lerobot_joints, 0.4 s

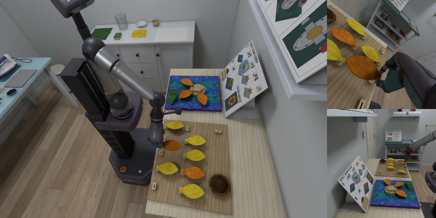R joints 47 2 26 123 -50 52 101, 353 -233 101, 1 -4 -100, -3 -100 4, 4, tips 15 32 124, 16 57 125, 7 44 65, -10 41 58, -21 40 52. Torso joints 556. Base. Camera 514 -606 883, -18 60 -78, 98 16 -11
{"j1.pos": 47.2, "j2.pos": 2.0, "j3.pos": 26.0, "j4.pos": 122.7, "j5.pos": -50.3, "j6.pos": 52.0, "j7.pos": 101.4, "grip.pos": 4, "thumb_x.pos": 15.2, "thumb_y.pos": 31.7, "thumb_z.pos": 123.8, "index_x.pos": 15.9, "index_y.pos": 57.4, "index_z.pos": 125.2, "middle_x.pos": 6.7, "middle_y.pos": 44.0, "middle_z.pos": 65.2, "ring_x.pos": -9.7, "ring_y.pos": 41.0, "ring_z.pos": 57.8, "little_x.pos": -21.1, "little_y.pos": 40.3, "little_z.pos": 52.2, "t1.pos": 555.7, "forward.pos": 0.0, "left.pos": 0.0, "turn_left.pos": 0.0}

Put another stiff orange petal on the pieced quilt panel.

{"j1.pos": 33.4, "j2.pos": 6.1, "j3.pos": 35.9, "j4.pos": 117.0, "j5.pos": -47.4, "j6.pos": 68.0, "j7.pos": 116.0, "grip.pos": 0, "thumb_x.pos": 16.1, "thumb_y.pos": 44.3, "thumb_z.pos": 120.3, "index_x.pos": 17.6, "index_y.pos": 45.4, "index_z.pos": 121.3, "middle_x.pos": 6.7, "middle_y.pos": 45.0, "middle_z.pos": 63.2, "ring_x.pos": -9.7, "ring_y.pos": 42.0, "ring_z.pos": 55.8, "little_x.pos": -20.7, "little_y.pos": 40.5, "little_z.pos": 52.0, "t1.pos": 555.7, "forward.pos": -0.2, "left.pos": -0.2, "turn_left.pos": 0.0}
